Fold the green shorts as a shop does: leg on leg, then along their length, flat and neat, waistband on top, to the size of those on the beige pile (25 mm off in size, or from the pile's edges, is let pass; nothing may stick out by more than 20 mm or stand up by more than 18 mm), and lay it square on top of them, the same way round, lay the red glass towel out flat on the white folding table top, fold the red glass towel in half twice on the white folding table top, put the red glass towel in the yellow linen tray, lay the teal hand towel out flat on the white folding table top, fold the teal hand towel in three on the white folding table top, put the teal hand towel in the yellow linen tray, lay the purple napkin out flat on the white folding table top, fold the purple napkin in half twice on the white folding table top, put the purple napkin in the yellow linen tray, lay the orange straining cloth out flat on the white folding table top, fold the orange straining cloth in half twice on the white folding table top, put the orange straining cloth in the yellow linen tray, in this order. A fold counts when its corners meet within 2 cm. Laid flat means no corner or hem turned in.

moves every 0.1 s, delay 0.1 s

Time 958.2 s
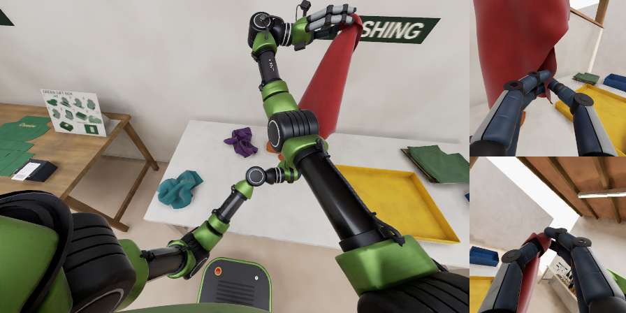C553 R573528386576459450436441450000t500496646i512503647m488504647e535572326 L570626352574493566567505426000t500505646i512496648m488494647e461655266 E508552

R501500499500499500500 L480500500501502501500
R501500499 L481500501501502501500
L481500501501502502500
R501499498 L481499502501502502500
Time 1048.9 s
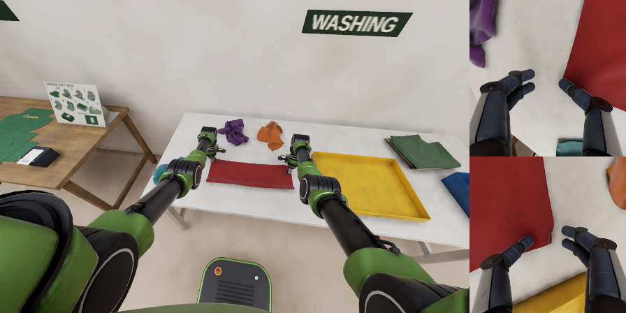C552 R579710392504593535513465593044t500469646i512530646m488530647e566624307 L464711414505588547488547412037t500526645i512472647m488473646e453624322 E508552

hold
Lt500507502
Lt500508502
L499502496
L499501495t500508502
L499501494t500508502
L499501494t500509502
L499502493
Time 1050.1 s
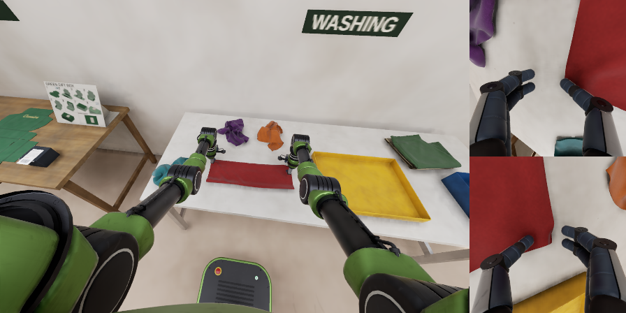C552 R579710392504594535513465593044t500469646i512530646m488530647e566624307 L463710412505588547488547413039t500529646i512472647m488473646e453628319 E508552

L499504493t500508501
L499504493
L499503493t500509501
L499503493
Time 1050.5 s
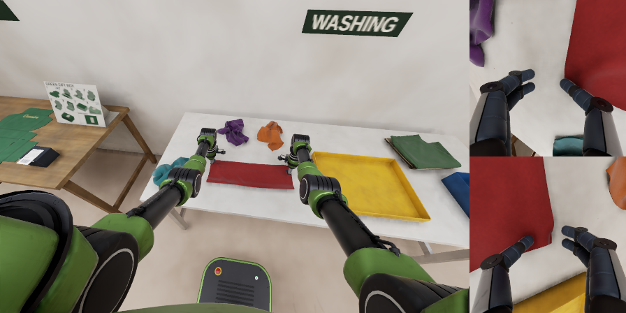C552 R579710392504593535513465593044t500469646i512530646m488530647e566624307 L463710411505588547488547413039t500528645i512472647m488473646e453630317 E508552

hold
L499504495
hold
hold
hold
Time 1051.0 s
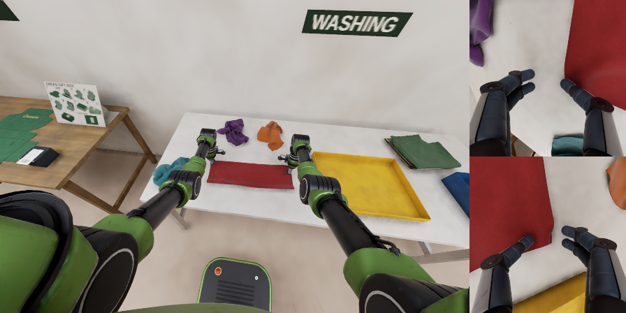C552 R579710392504593535513465593044t500469646i512530646m488530647e566624307 L463710410505588547488547413039t500529645i512472647m488473646e453631316 E508552

L499499496
L500495496
L501491494t500509501
L502489492500500499500t500505501
L503489489t500499500
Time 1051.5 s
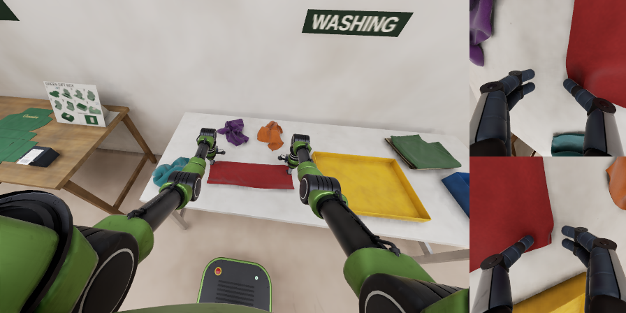C552 R581708393505594535514465592044t500469646i512530646m488530647e567622309 L466707413506588546487547413046t500535646i512472647m488473646e454631317 E508552

L504490486t500494499
L505494483t500493499
L505495483t500494499
L505497483
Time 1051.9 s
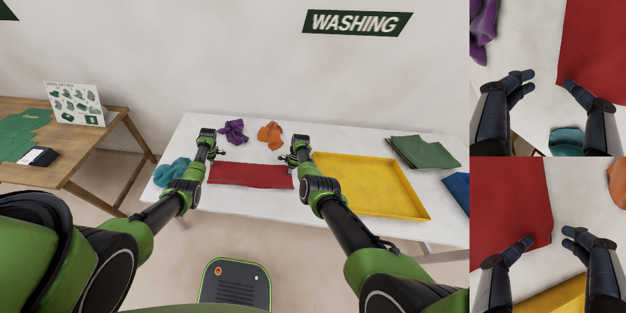C552 R581708393505594535514465592044t500469646i512530646m488530647e567623308 L467704408507588547487547413043t500532646i512472647m488473646e454636312 E508552

L504498484
L503499486
L502499489
L501499493
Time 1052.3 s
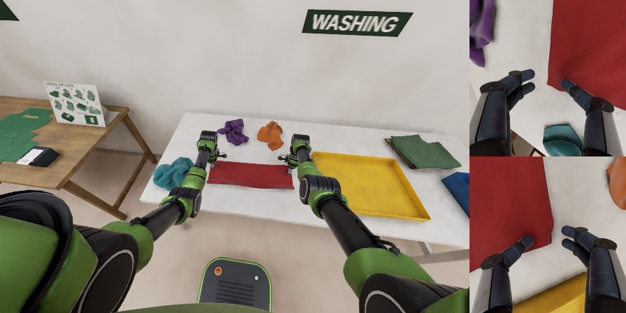C552 R581708393505594535514465592044t500469646i512530646m488530647e567622309 L469704403507588546487547413040t500529645i512472647m488473646e454640306 E508552

hold
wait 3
L500499499
L500500500
hold
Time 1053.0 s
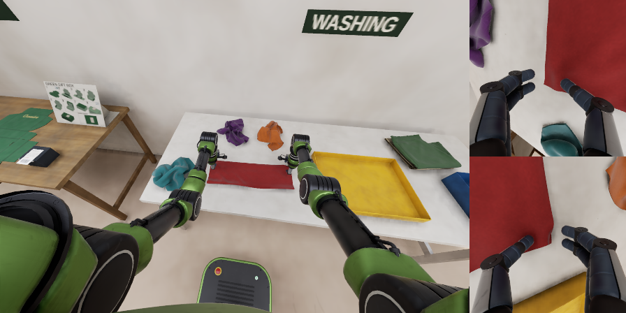C552 R581708393505594535514465592044t500469646i512530646m488530647e567622309 L469704402507588546488547413040t500529645i512472647m488473646e454642305 E508552

hold
hold
R499495497503498499500t500501500 L501499496
R497490495505497499500t500504499i500497500m500497500 L502498492t500496499i500503499m500502499
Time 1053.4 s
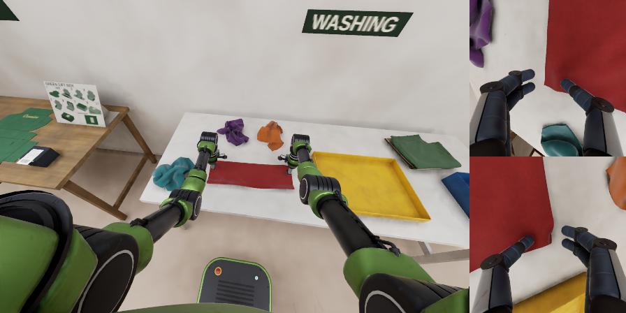C552 R581708393505593535514464592044t500469646i512530646m488530647e567622309 L469704402507588546488547413040t500529645i512472647m488473646e454641305 E508552

R491487492506496499500t500503500 L502498489500500501500t500497500i500503500m500503500
R485486490506496499500t500503500i500498500 L501497488500501501500i500502500m500502500
R479489489506496499500t500507499i500495499m500495499 L500497490t500495499i500504500m500505500
R475492489505497499500t500502500i500499500m500499500 L500497493500501500500t500499500i500500501m500500501
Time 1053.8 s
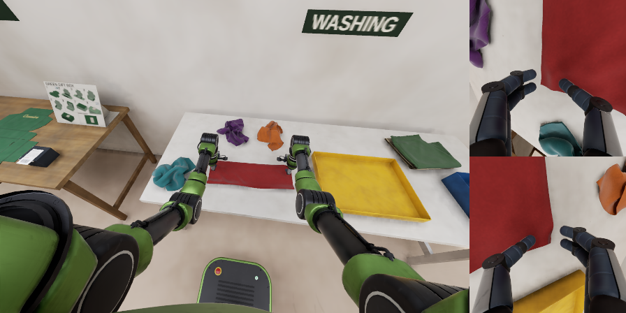C552 R578704391504591542509458590038t500472645i512527646m488527647e565632300 L470703399506588546487547413035t500526645i512474646m488475646e454643303 E508552

R473495490504498500500t500503499i500497499m500497499 L500498495500501500500t500496499i500503499m500503499
R472496491503499500500t500502501i500498501m500498501 L500499495t500499501i500503500m500502500
R472498491503498500500i500496501m500496501 L500499495500502500500t500499500i500502499
R472499490503498500500t500502501 L500498494t500495499i500504499m500504499
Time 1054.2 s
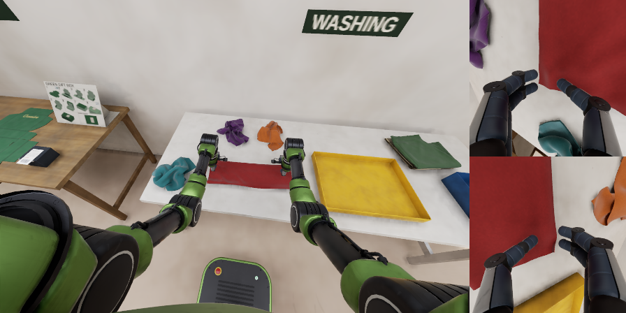C552 R566704387503589546506454589031t500476645i512524646m488524646e560641291 L467705394506588546487547413029t500523645i512477646m488478646e453646298 E508552

R473500490503498500500t500502500i500499500m500498500 L501499493502501499500t500499500i500500501m500499500
R473501491503498500500t500507498i500496498m500495498 L501500491503501499500t500496499i500502500m500502500
R473503491503497500500t500503499i500498499m500497499 L501502490t500500501i500501501m500501501
R473504492503497500500t500505498i500495499m500495499 L501504490503501500500t500499500i500501500m500501500
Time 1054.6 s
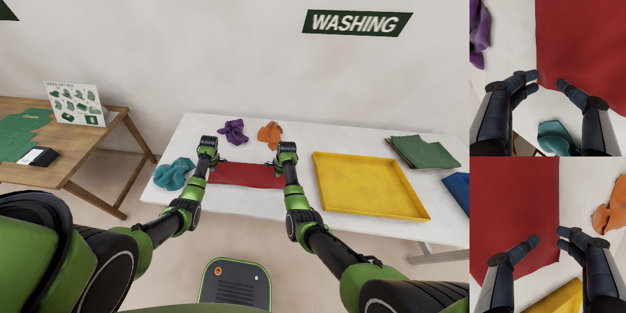C552 R557705384502587549503451587023t500480645i512521646m488520646e556645285 L468705392508587548486549414025t500520644i512478646m488479646e452648295 E508552

R473507491503497500500t500499501i500501501m500501501 L501506490503501500500t500495499i500504499m500504499
R476509492503497500500t500503500i500498500m500498500 L501509490503501500500t500500501i500501500m500501500
R483511494503497500500t500498502i500500501m500500501 L500510493503501499500t500496499i500504499m500504499
R491511496t500503499i500497499m500497499 L500512495t500502501i500501501m500500501
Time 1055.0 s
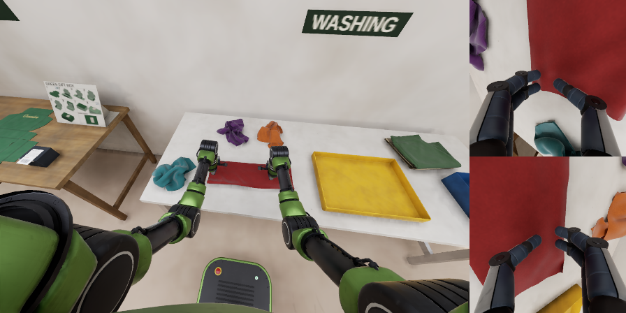C552 R548707381500585552500448585019t500482645i512519646m488518646e552648281 L468707389508586551485551416020t500518645i512481646m488481646e452651290 E508552

R496508498t500498501i500499501m500500501 L500508498t500497499i500502500m500502500
Rm500501500 Lt500502501i500499501m500498501
L500501499i500500501m500500501
hold
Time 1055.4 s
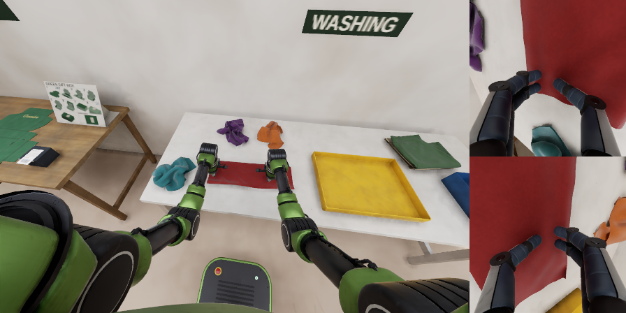C552 R546710381500585553499447585020t500481646i512518647m488518647e552649279 L468710388509585552485553416019t500518645i512482646m488482646e452651288 E508552

hold
Li500500499
R501500499 L500500499
R501502499 L500501499
L500502499
R500502499 L500503499
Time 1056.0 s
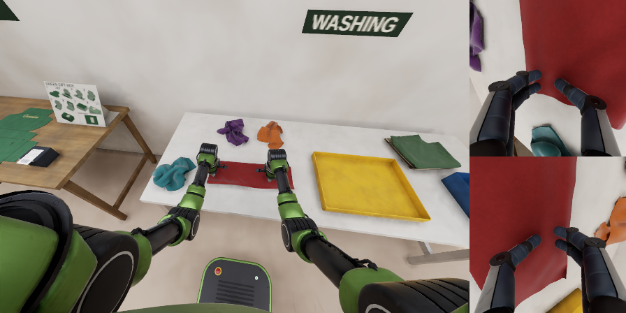C552 R546710381500585553499447585020t500481646i512518647m488519646e552649279 L468710388509585552485553416020t500519645i512482646m488482647e452651288 E508552

R500502499 L500503499
R500502499
L500501500
R500501499t500499500 L501501500
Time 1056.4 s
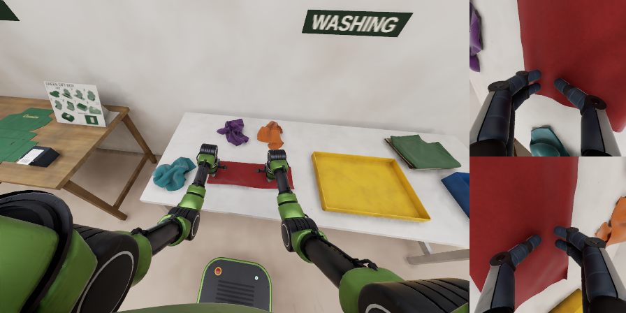C552 R546711381500585553499447585020t500482646i512518647m488519646e552649280 L468711388509585552485553416020t500519645i512482646m488482647e452651288 E508552

Rt500498500
Lt500502501
Lt500503501
Rt500497501
L500501499
R500501500t500496501 L499501496t500504501
L497501491500501500500
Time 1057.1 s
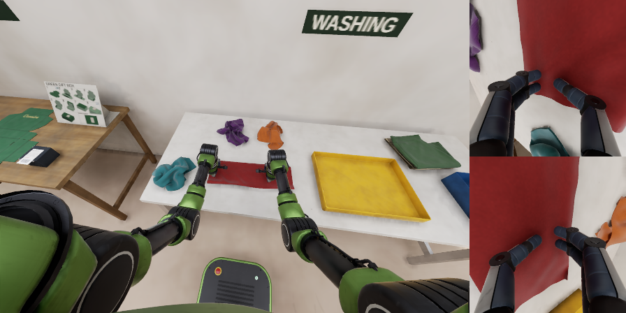C552 R546712381500585553499447585019t500482645i512518647m488519646e552649280 L468712389509585552485553416019t500518645i512482646m488482647e452651289 E508552

R499501501500499500500 L496501485
R498501501 L495502480501502500500t500505502
R497501502 L496502478
R497501501501500501500t500495502 L496502476t500506502
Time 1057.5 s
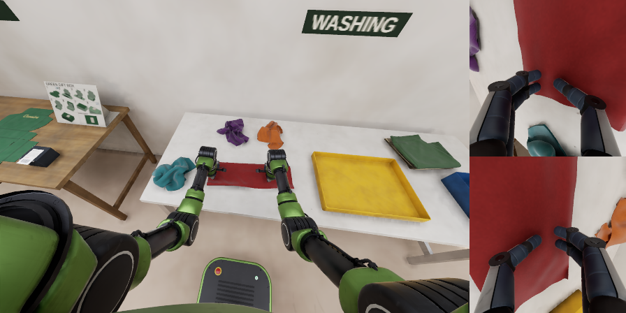C552 R546712382499585553498447585020t500482645i512518647m488519646e552648280 L467712384510585552484553417018t500517645i512482646m488482647e451653285 E508552

R497501501 L497502476500501500500
R496501501 L498501476500502500500t500507502
R496501501500499500500t500495502 L498501476
R496501502 L498502476500502500500t500508502
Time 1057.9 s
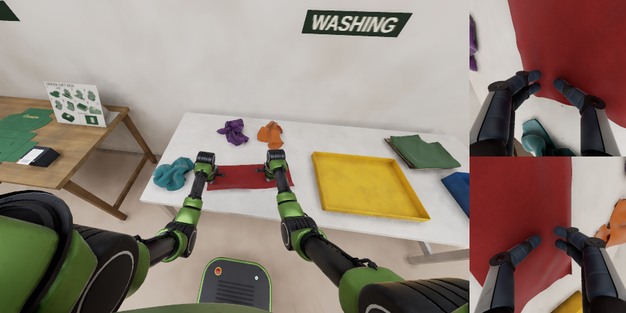C552 R545711382499584554499446584020t500482645i512518647m488519646e551648281 L466712376511584553482554418019t500518645i512482646m488482647e450656277 E508552

R496502502t500494502 L498502476
R495502502 L499502476500502500500t500508502
R494502502501500500500 L500502475t500508502
R494502502 L501502475500502500500t500508502
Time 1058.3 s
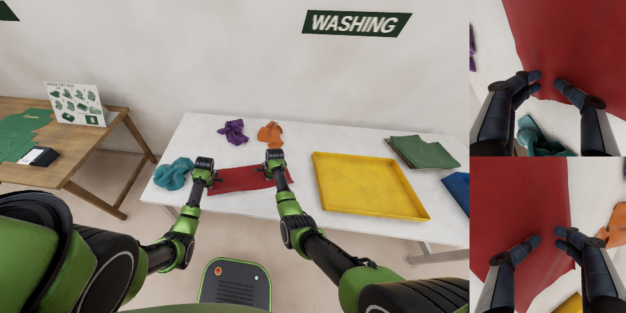C552 R544711383499584554498446584020t500481645i512518647m488519646e551648282 L466711369512584553481554418019t500518645i512482646m488482647e449659269 E508552

R494502503501499500500 L501503476
R493502503 L501503476500502500500
R492502504t500494502 L501503476t500509502
R492502504 L502502475500502500500
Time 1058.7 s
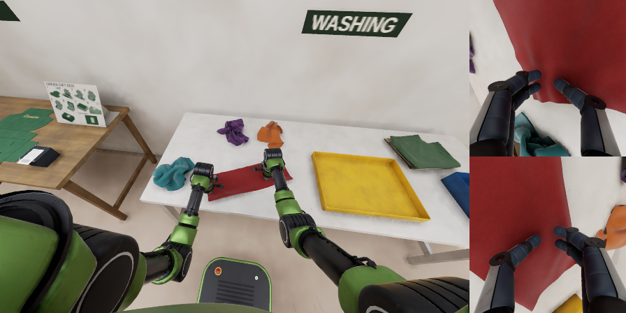C552 R541711384498584554497446584020t500481645i512518647m488519646e550647283 L467711361513584553479555419019t500518645i512482646m488482647e448660261 E508552

R492502504 L502502475
R491502504 L503502475501502500500
R491503504 L503502476t500509502
R490502505501499500500t500494501 L504503476500502500500
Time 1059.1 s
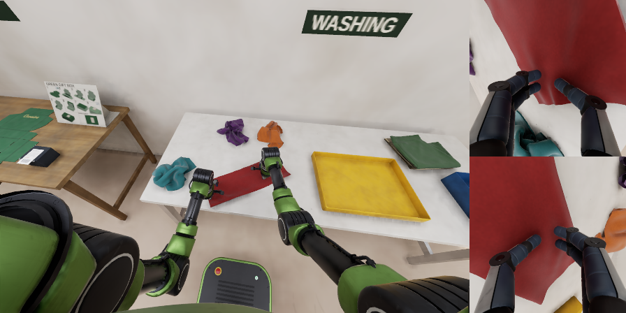C552 R539711386498584554497446584020t500481646i512518647m488519646e549646285 L468711353514583553478555420020t500519645i512482646m488482647e446661254 E508552

R489502505 L504503477500502500500
R488502505t500493501 L505503477500502500500
R488502506 L506503477500502500500
R488502507500499501500 L508503477500503500500
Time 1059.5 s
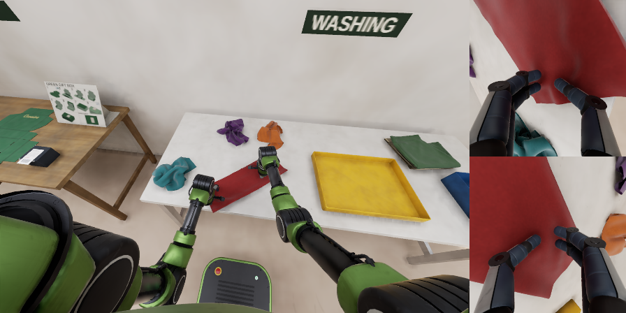C552 R535711388498584555496445583021t500480645i512518647m488519646e548645287 L469711345515583554476556420020t500519645i512482646m488482647e445661246 E508552

R486502509t500494502 L509503478500503500500
R485502511501499500500 L510503480501503500500t500509503
R486502510501499500500 L508503484501503500500t500510503
R489502509501499500500 L507503488500503499500
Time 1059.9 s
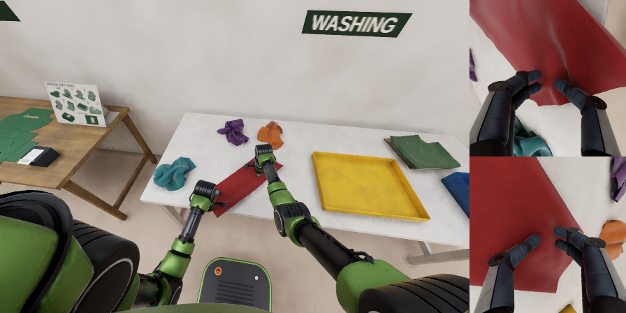C552 R530711391497583555496445583021t500480645i512518647m488519646e546642291 L472711339517583554473556422020t500519645i512482646m488482647e443661240 E508552

Rt500495502
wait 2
Rt500495502
hold
R500503500 Lt500511502
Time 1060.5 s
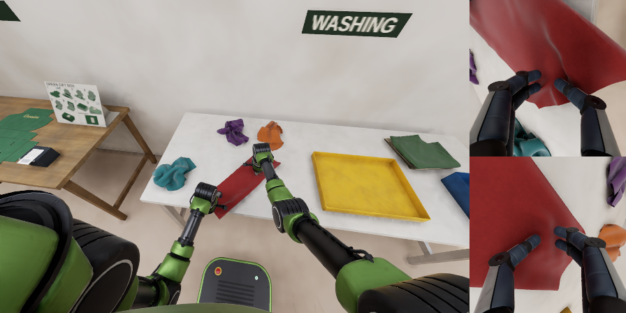C552 R528711393497583555495444583021t500481646i512518647m488519646e544639293 L474711337519582554472557422020t500519645i512482646m488482647e442660238 E508552

Rt500495502
hold
hold
hold
Lt500511503
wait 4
L500501498
Rt500494501 L500499498
L500498498
L500497498
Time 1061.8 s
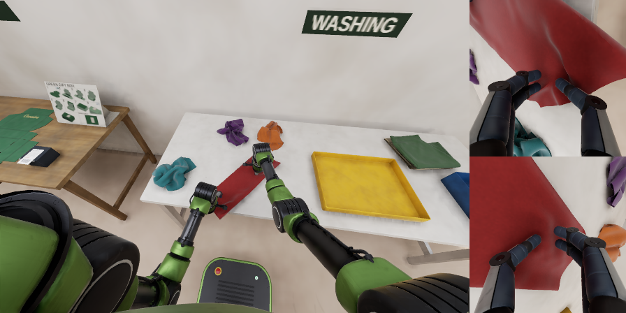C552 R528711393497583555495445583021t500481646i512518647m488519646e544639293 L474711337519582554472557422023t500522646i512482646m488482647e442660238 E508552

L500497498
L500497499t500505501
Lt500503500
Lt500500499
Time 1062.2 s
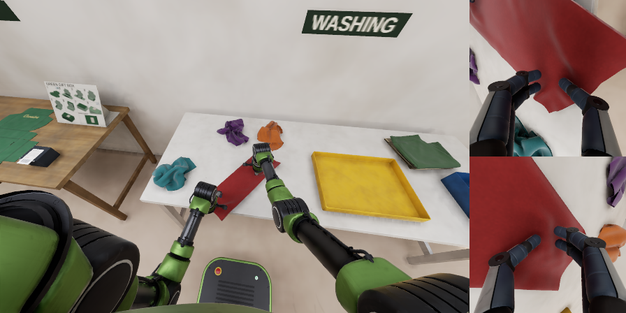C552 R528711393497583555495444583021t500480645i512518647m488519646e544639293 L474709336519583553472556422028t500527648i512482646m488482647e442660238 E508552

Lt500498499
Lt500497499
Lt500494499
Rt500495502 Lt500494499
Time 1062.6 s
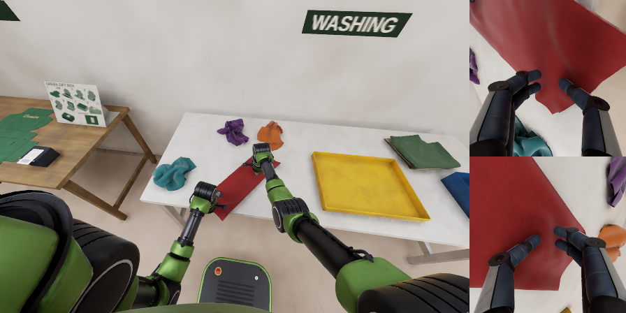C552 R528711393497583555495444583021t500480645i512518647m488519646e544639293 L474709336519583553472556422026t500525647i512482646m488482647e442660238 E508552

hold
hold
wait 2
L501501500
L501502500
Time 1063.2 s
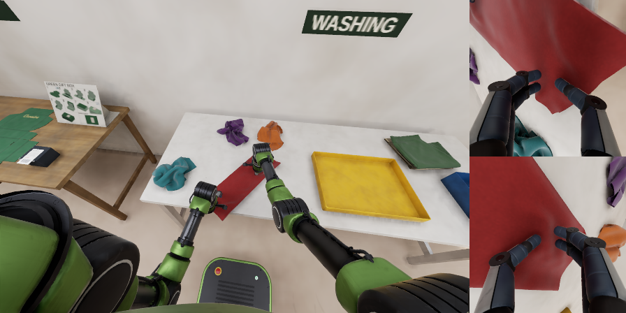C552 R528711393497583555495444583021t500481645i512518647m488519646e544639293 L474709337519583553472556422021t500520646i512482646m488482647e442660238 E508552

Rt500494502 L501504500
L500504499
L500504499
L500503499
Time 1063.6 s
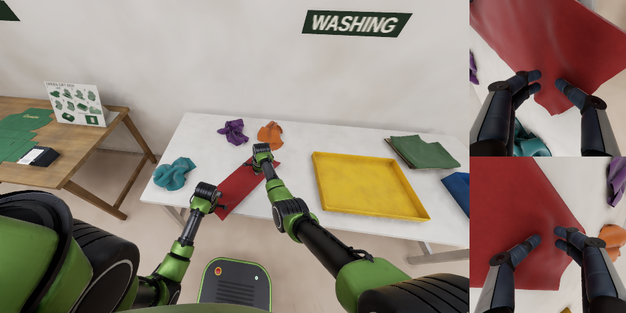C552 R528711393497583555495444583021t500481646i512518647m488519646e544639293 L474711337519583553472556422021t500520646i512482646m488482647e442660238 E508552

hold
hold
hold
R497501501 L503501498
R495500504501499500500 L506500497501500500500
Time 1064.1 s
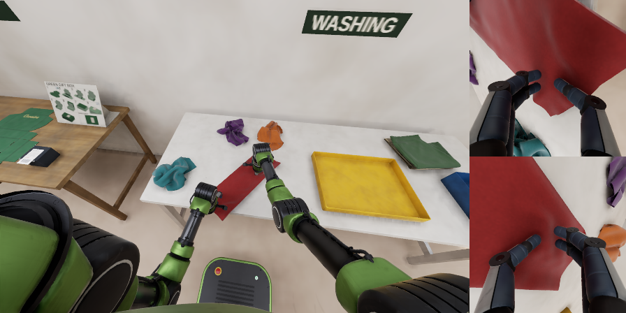C552 R528711393497583555495444583021t500481646i512518647m488519646e544639293 L474711337519583553472556422019t500518645i512482646m488482647e442660238 E508552

R491499508501498500500 L511500495t500502500
R489500512501497500500 L514500493501499500500t500503501
R488500514501497500500t500495501 L517500491501499500500
R489501515501497500500 L519500491
